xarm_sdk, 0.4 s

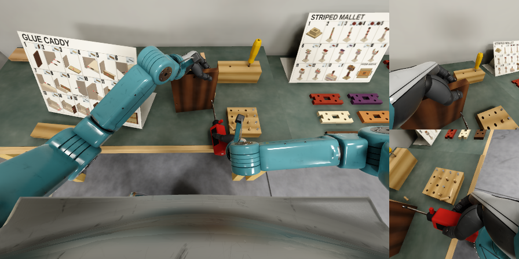R 374 -95 860, 59 55 -59, 9 -78 -62, 36, tips 16 20 124, 19 70 125, 4 71 125. L 543 -47 989, 1 -68 -74, -100 -4 2, 11, tips 17 -35 124, 21 -62 125, 4 -61 125. Base. Head 0 62. Camera 110 1 1410, 47 0 -88, 0 -100 0
right.set_servo_cartesian([374.0, -94.6, 860.1, -133.6, -30.6, -21.1])
right.set_gripper_position(317)
right.move_thumb(15.6, 19.9, 124.4)
right.move_index(19.2, 70.3, 125.3)
right.move_middle(4.3, 71.0, 125.3)
left.set_servo_cartesian([543.1, -46.5, 988.8, 178.6, -42.5, -86.8])
left.set_gripper_position(98)
left.move_thumb(17.0, -35.4, 123.6)
left.move_index(20.5, -61.6, 124.7)
left.move_middle(3.8, -61.2, 125.1)
base.move(0.0, 0.0, 0.0)
head.move(-0.1, 61.9)

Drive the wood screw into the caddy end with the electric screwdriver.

right.set_servo_cartesian([379.2, -94.8, 860.6, -118.2, -22.2, -28.2])
right.set_gripper_position(182)
right.move_thumb(23.3, 55.6, 112.5)
right.move_index(19.6, 46.8, 118.1)
right.move_middle(5.0, 58.7, 121.4)
left.set_servo_cartesian([540.6, -47.3, 976.8, 176.9, -41.7, -85.8])
left.set_gripper_position(0)
left.move_thumb(22.1, -78.2, 97.6)
left.move_index(19.8, -31.9, 109.6)
left.move_middle(5.2, -43.9, 116.8)
base.move(0.0, 0.1, 0.0)
